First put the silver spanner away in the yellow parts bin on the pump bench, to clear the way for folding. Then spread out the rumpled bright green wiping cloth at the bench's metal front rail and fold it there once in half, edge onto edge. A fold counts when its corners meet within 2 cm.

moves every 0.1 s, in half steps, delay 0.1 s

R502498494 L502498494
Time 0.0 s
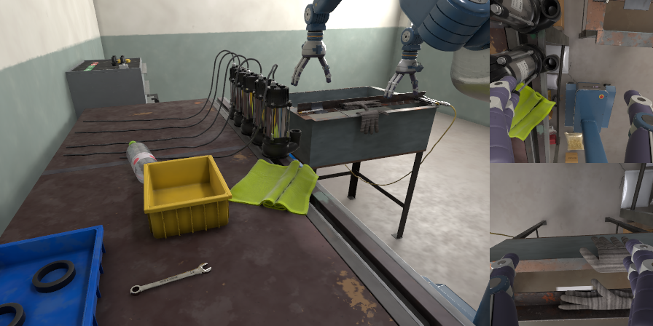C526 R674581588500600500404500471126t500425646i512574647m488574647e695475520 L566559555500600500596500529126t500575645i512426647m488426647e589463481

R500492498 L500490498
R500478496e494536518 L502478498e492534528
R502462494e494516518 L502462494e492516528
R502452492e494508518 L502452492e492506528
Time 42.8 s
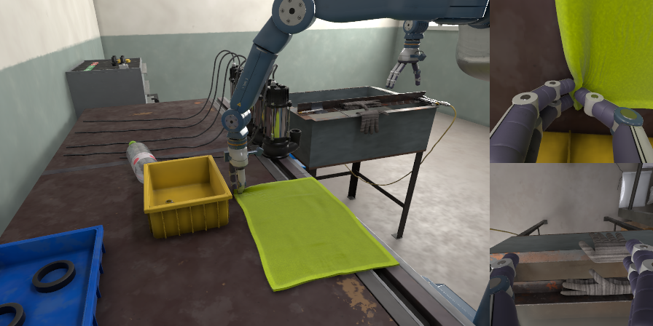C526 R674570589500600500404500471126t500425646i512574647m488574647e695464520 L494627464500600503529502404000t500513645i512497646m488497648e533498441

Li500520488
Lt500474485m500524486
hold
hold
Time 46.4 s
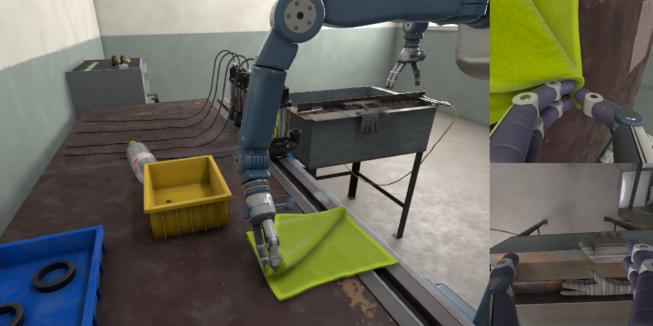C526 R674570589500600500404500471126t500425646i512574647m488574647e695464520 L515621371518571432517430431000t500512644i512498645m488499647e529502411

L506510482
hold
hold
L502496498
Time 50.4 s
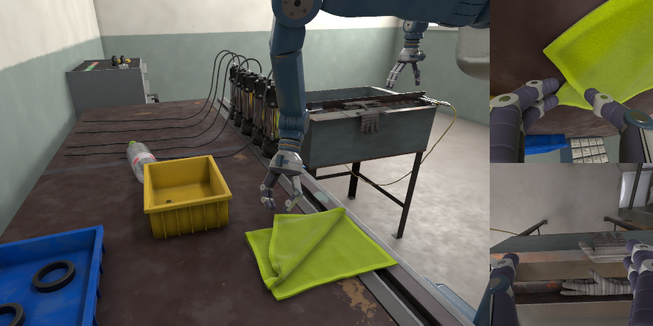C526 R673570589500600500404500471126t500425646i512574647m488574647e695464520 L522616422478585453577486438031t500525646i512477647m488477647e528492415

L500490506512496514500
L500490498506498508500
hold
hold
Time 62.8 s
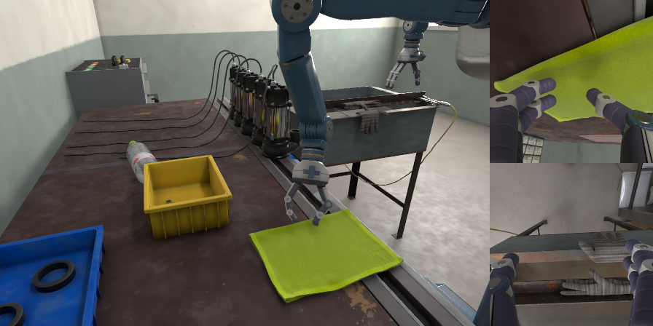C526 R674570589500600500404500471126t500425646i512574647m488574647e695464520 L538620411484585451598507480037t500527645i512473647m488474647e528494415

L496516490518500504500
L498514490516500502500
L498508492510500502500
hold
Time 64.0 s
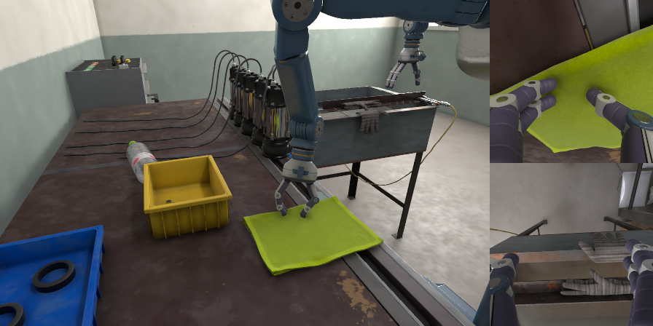C526 R674570589500600500404500471126t500425646i512574647m488574647e695464520 L534625428486595474598509481036t500527645i512474647m488474647e528494415

L481494568508502496500
L483494566504500498500
L485496568502500498500
L485496568
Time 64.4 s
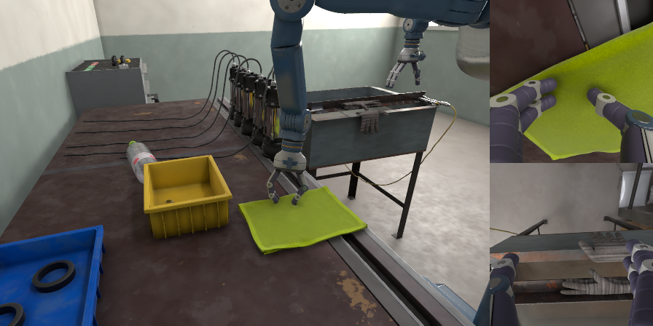C526 R673570589500600500404500471126t500425646i512574647m488574647e695464520 L529625446489597480598507480037t500528646i512474647m488474647e530490432

L485496566500502500500t500499500
L485494562
L487494560i500499500
L487494560502502502500
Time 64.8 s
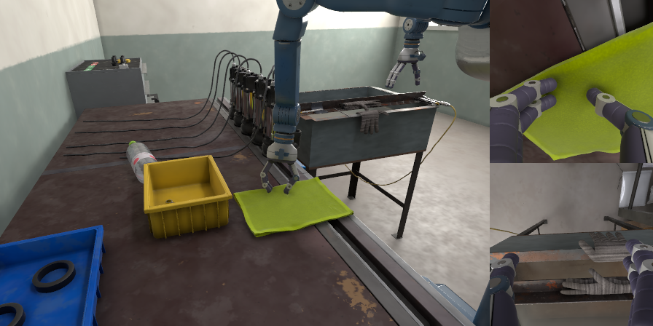C526 R673570589500600500404500471126t500425646i512574647m488574647e695464520 L525625462490597480598506479036t500527646i512474647m488474647e537488450

L487494558
L485494558
L485494558500500502500t500500499
L485494558
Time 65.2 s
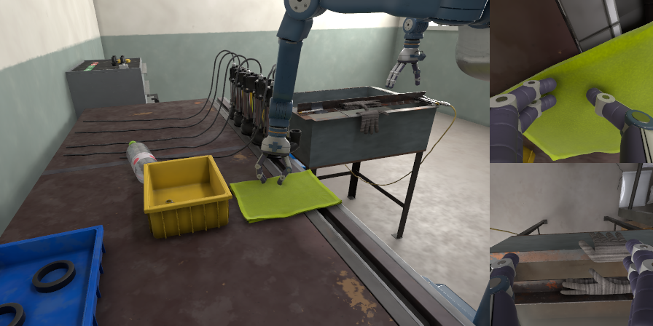C526 R673570589500600500404500471126t500425646i512574647m488574647e695464520 L522625477489597481597507478036t500527646i512474647m488474647e543490462

L490494550
L494494536502500500500
L496496520
L496496504
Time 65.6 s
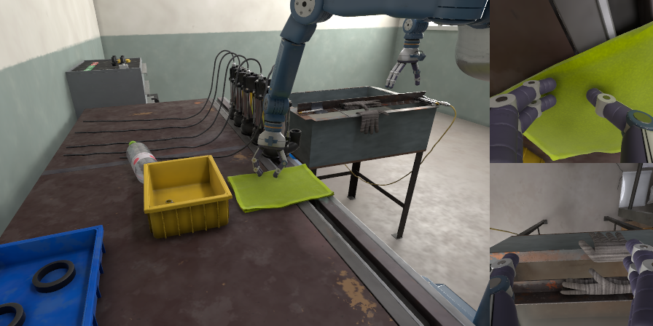C526 R673570589500600500404500471126t500425646i512574647m488574647e695464520 L519625487489598481597507478036t500527645i512474647m488474647e549493469

hold
hold
hold
Lt500499501i500501500
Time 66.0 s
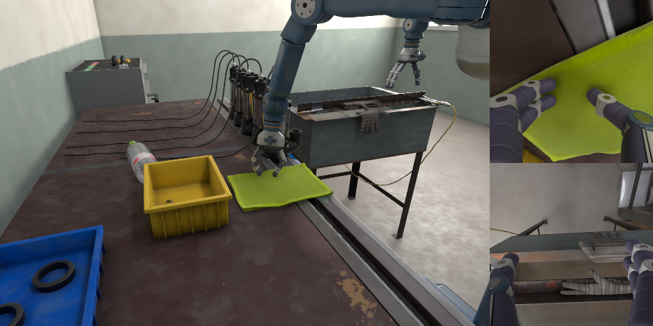C526 R673570589500600500404500471126t500425646i512574647m488574647e695464520 L519625489489598482597507478037t500527645i512474647m488474647e549494469

hold
L498496490
hold
hold
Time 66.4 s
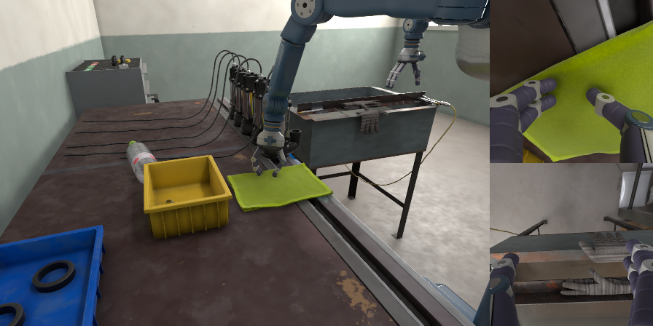C526 R674570589500600500404500471126t500425646i512574647m488574647e695464520 L519625489489598482597507478036t500527646i512474647m488474647e549494469

hold
L500478490498500500500
L500458488498500498500
L502446486498498496500t500500499
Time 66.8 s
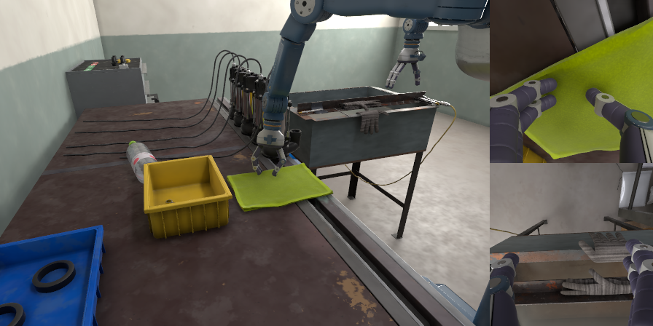C526 R673570589500600500404500471126t500425646i512574647m488574647e695464520 L519624489490598481597506478035t500527646i512474647m488474647e549493469

L504440482498498494500i500499500
L506426472498498492500t500501500
L508414466498498488500
L508410462496498486500
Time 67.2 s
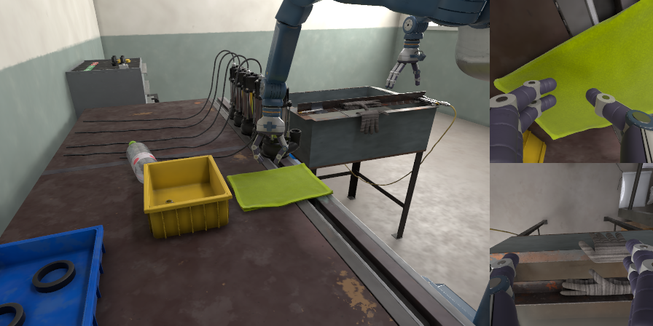C526 R674570589500600500404500471126t500425646i512574647m488574647e695464520 L520610486496598481598500479036t500527645i512474647m488474647e544482462

L508412462496498486500
L508428466498498488500
L506448472498498492500
L502470478
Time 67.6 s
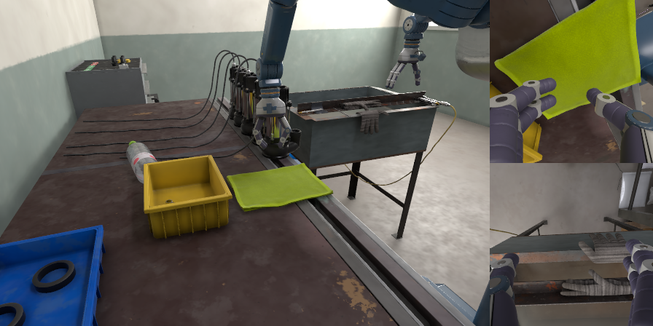C526 R674570588500600500404500471126t500425646i512574647m488574647e695464520 L522595481505598481597491479037t500527646i512474647m488474647e538471445

hold
hold
L500494488498500500500
L500494488
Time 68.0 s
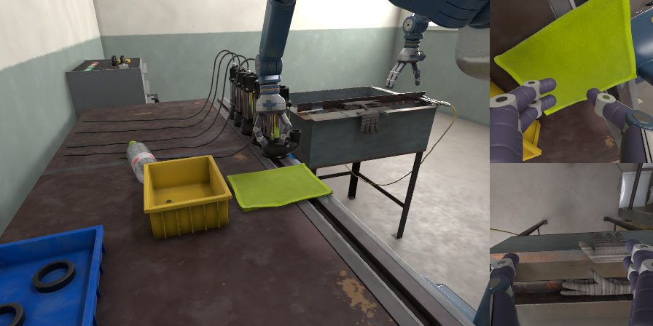C526 R673570589500600500404500471126t500425646i512574647m488574647e695464520 L523593481506598480597490480037t500527646i512474647m488474647e537469441

hold
hold
hold
hold
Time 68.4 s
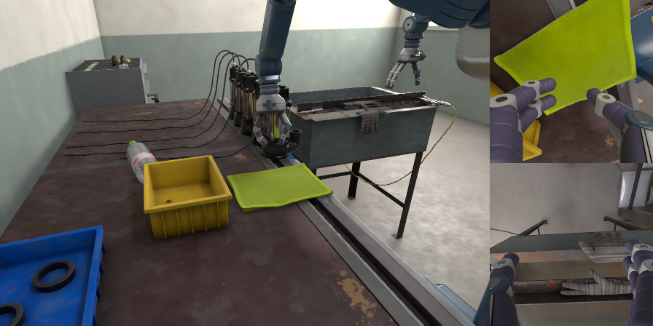C526 R673570589500600500404500471126t500425646i512574647m488574647e695464520 L522593481506598480597489479037t500527646i512474647m488474647e537469442

hold
hold
hold
hold
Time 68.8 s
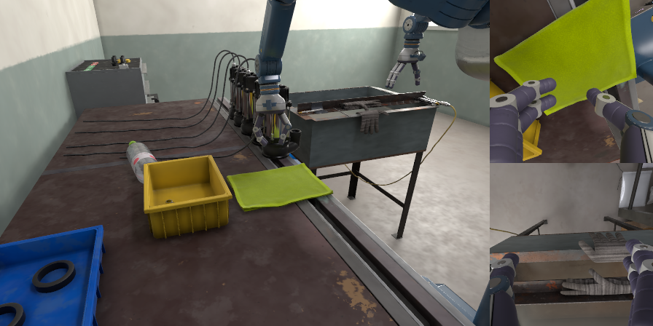C526 R673570589500600500404500471126t500425646i512574647m488574647e695464520 L522593481506598480597490479037t500527646i512474647m488474647e537469442

hold
hold
hold
hold
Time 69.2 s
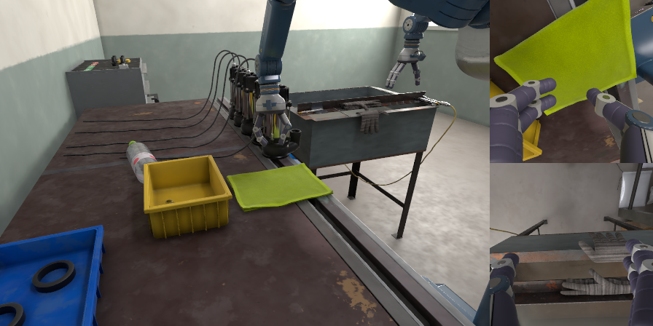C526 R673570589500600500404500471126t500425646i512574647m488574647e695464520 L522593481506598480597490479037t500527646i512474647m488474647e537469442

hold
hold
hold
hold
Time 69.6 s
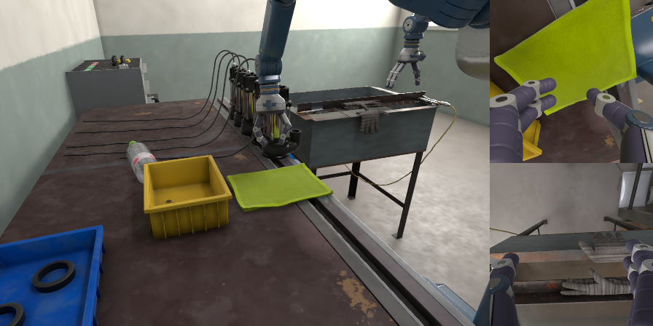C526 R673570589500600500404500471126t500425646i512574647m488574647e695464520 L522593481506598480597490479037t500527646i512474647m488474647e537469442

done
